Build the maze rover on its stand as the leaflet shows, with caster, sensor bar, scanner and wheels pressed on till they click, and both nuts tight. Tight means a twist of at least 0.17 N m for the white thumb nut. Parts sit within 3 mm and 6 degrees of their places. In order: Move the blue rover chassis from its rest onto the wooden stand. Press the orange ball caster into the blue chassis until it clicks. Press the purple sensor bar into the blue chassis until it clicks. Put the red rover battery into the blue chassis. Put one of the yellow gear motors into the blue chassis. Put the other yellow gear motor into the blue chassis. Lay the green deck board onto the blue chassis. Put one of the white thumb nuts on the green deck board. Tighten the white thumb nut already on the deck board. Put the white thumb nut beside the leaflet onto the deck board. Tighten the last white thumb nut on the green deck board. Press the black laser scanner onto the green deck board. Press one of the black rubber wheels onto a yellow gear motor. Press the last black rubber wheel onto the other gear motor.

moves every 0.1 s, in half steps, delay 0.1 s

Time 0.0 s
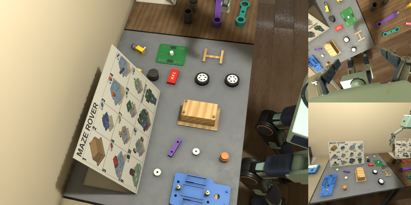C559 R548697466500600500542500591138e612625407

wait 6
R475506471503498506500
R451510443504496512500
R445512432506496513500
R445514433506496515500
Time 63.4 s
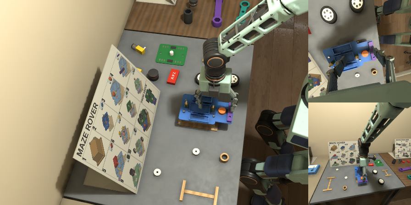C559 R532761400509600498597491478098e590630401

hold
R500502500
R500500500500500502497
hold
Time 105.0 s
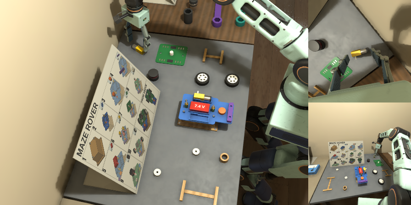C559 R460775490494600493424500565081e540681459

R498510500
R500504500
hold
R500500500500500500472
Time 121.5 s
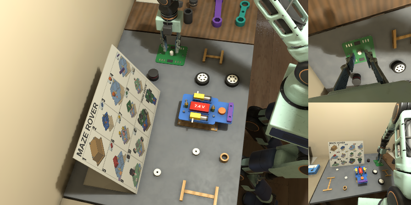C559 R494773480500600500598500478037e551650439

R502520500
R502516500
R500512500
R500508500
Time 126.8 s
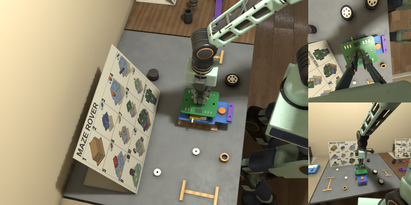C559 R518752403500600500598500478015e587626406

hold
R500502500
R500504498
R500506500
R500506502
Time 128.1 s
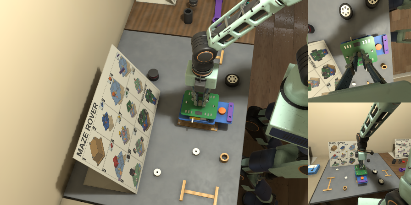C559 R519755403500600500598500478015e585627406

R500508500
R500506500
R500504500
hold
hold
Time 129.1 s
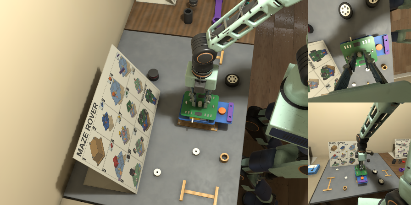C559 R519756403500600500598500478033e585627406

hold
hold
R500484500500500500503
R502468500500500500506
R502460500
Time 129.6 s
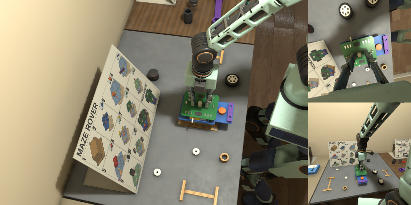C559 R519754403500600500598500478036e586627406

R500460500
R500474500
hold
hold
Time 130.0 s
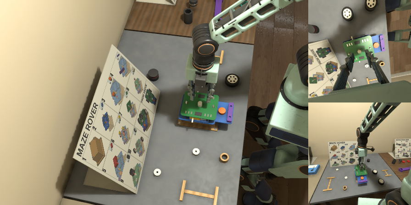C559 R519746403500600500598500478042e591626406

R497500494500492500500
R498498488500480500500
R498498484500472500500
R498496484500468500500
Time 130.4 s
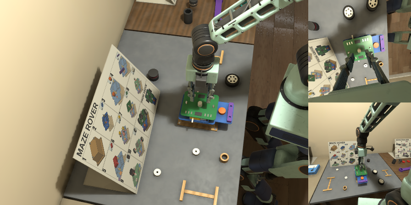C559 R518746401500600500599500488042e591626406

R495496483500466500500
R495498479500466500500
R497498478500464500500
R497496480500464500500
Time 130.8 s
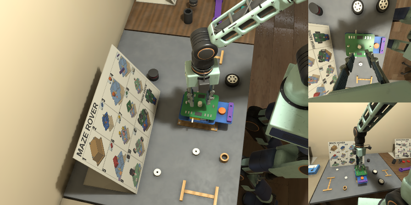C559 R518746397500600500599500514042e590626405

R497494482500464500500
R497496482500464500500
R497498482500466500500
R497496480500464500500
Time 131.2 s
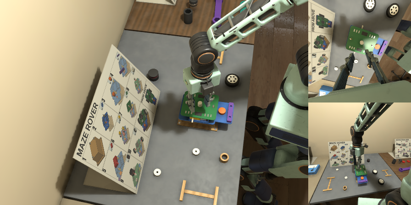C559 R517745393500600500591500540042e590626405

R497496480500464500500
R497496480500464500500
R495496481500466500500
R495496479500464500500
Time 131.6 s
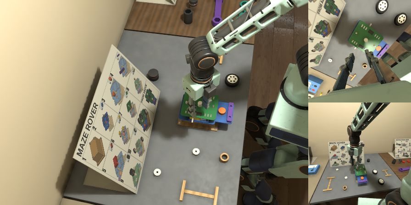C559 R516744388500600500577500564042e589626404

R497502478500464500500
R497506480500466500500
R497510478500464500500
R496514476500464500500
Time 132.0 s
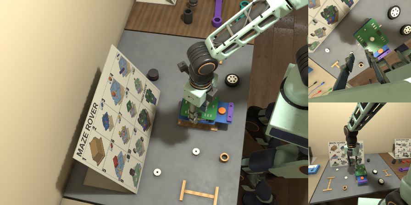C559 R516744384500600501556500583042e587626404

R496516476500466500500
R496514476498464500500
R496514476498464500500
R496514476500464500500
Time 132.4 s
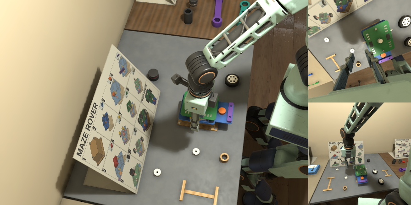C559 R515748378500600500531500595042e583627403

R498514474500464500500
R498514474500464500500
R498514476500464500500
R498514476500466500500
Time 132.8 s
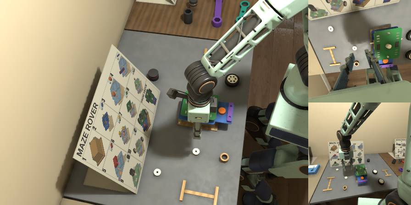C559 R515751373500600500504500600042e579629402

R496514476500466500500
R496518476500464500500
R497528482498464500500
R498536490498464500500
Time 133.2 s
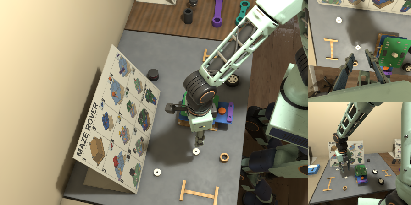C559 R514754368500600501480499598042e575630401

R501544496500466500500
R502546498500468500500
R500540500500472500500
R501532504500476500500
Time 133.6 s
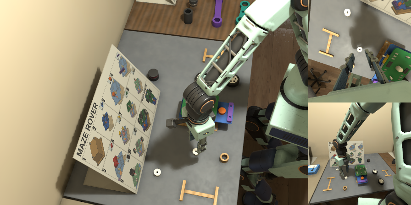C559 R514764367500600500453500588042e567633401

R502524502500484500500
R502516500500490502500
R500508498500494502500
hold
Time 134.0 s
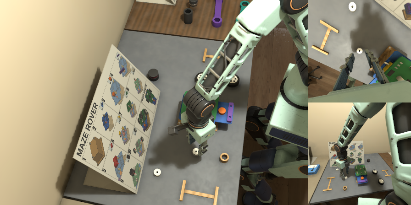C559 R515769367500600500443500582042e564635401

hold
hold
R500512500500500500503
R500522500500500500496
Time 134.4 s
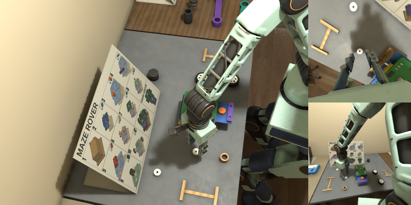C559 R514769367499600500442499582042e564635401

R498528500
R498528498498500500492
R500528498
R502520500500500500500
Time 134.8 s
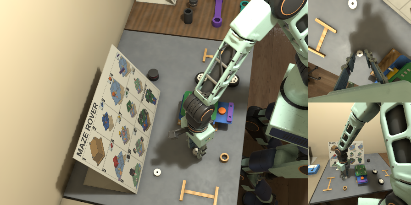C559 R514776367500600500442500582036e559638400

R502514502
R500510500
hold
hold
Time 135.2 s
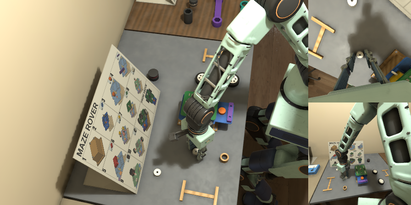C559 R514779367500600500442500582036e557639399

hold
R500500502500500500484
hold
R500500500
hold
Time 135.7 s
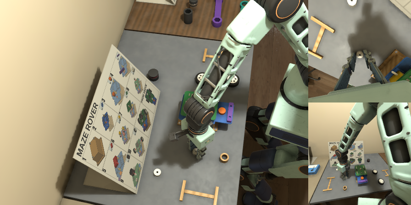C559 R514779367500600500442500582024e558639399

hold
R500500500500500500496
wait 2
Re496502511
Re489504524
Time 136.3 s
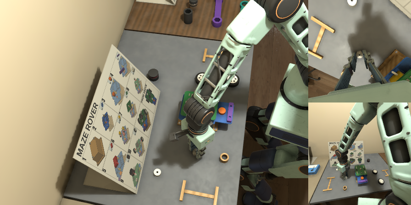C559 R514779367500600500442500582024e557639400

Re484508531
Re483510535
Re483510537
R500498500e485512537
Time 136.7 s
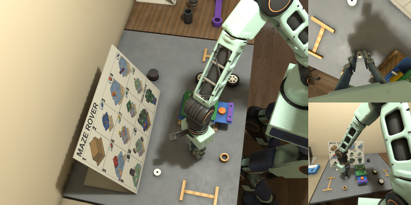C559 R514779367500600500442500582024e554641407

R500488500500498500500
R502474500500492500500
R502468500500486500500
R500468502500480500500
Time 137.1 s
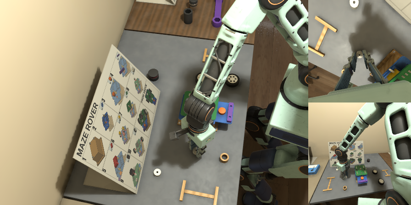C559 R515775367499600500439500579024e555640410

R501464504500474500500
R503456506500468498500
R503454506500464498500e524488525
R501454504500464500500
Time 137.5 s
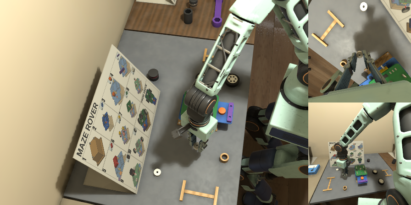C559 R515766368500600500423500564024e560637414

R501452504500464500500
R503452504500464500500
R503452506500462498500
R501454506502462498500
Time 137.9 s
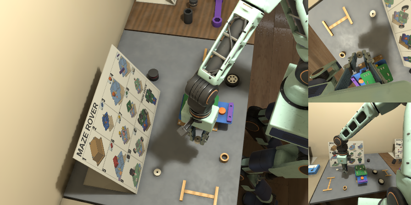C559 R516754369500600500407500537024e569633418

R506466513500464500500
R510478523500462500500
R514488528500462500500e521494521
R515492530500464500500
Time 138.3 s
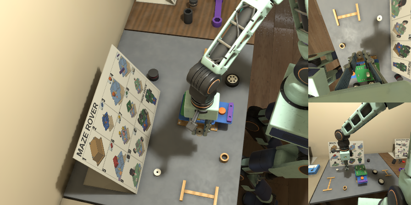C559 R517748374500600500400500508024e575631422

R515490530500464500500
R517490530502464498500
R517492530502464498500
R515492530500462500500
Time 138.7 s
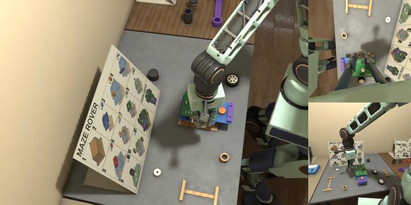C559 R521746380500600500402500480024e581630425

R517492530500462500500
R517492530500464500500
R516492528502464500500
R514490528502462500500
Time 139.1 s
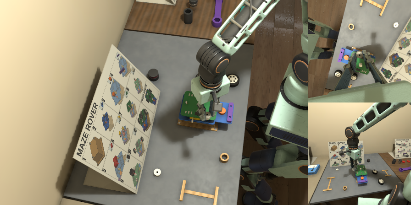C559 R524744387499600500411499454024e587629430

R515490530500462498500
R515490532500464498500
R514494528500464500500
R514498526502462500500
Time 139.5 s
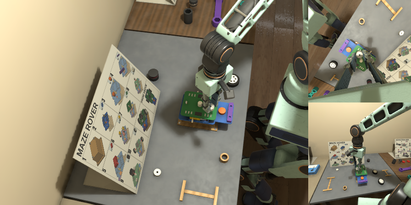C559 R527742393500600499428499430024e590633441

R512502526502464500500
R512506524500466500500
R509506519500470500500
R509504517500476498500
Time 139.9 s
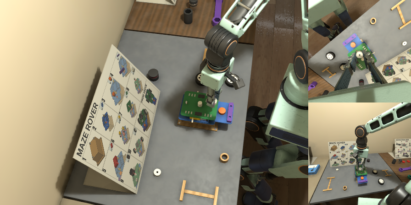C559 R530743398500600500447499415024e591636449

R506502511500482498500
R503502508500488500500
R503502504502494500500
hold
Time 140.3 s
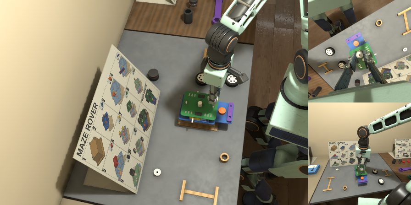C559 R531743401500600500458500409024e591639454

hold
R500506500500498500500
R498512500500494500500
R500514500500492500500
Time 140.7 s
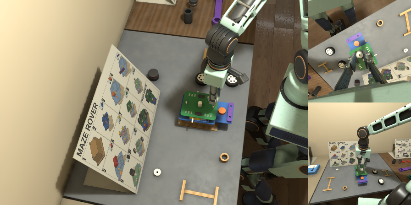C559 R531744401500600500459500409024e591639454

R500516502500492500500
R500516502498490502500
R500516500498490502500
R500514500500492500500
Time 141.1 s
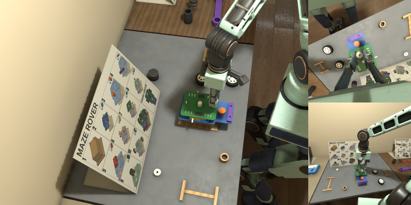C559 R531748401500600500466500406024e589640455

R498514500500492500500
R498514500500492500500
R500514500500492500500
R500510500500494500500
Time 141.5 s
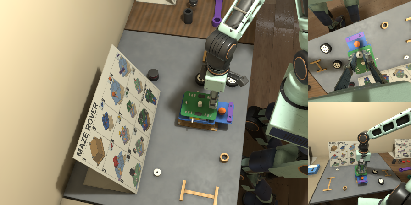C559 R530751401500600500472500404024e587641456

R500506502500496500500
R500504500
hold
R500500500
